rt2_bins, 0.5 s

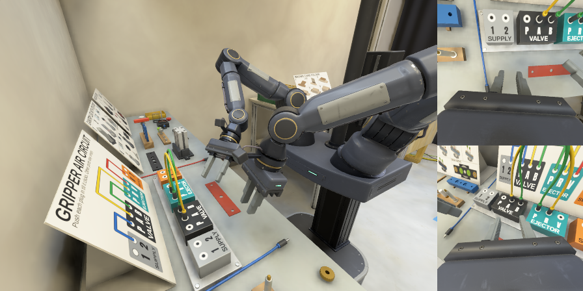R 567 -4 119, 71 43 -56, 52 -85 0, 40. L 536 152 114, 28 -15 -95, -12 -99 12, 26. Base. Camera 772 477 468, -40 -81 -42, -89 45 -4

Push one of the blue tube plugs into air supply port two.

0 95 166 120 126 131 170 161 107 152 119 141 196 139 194 128 128 128
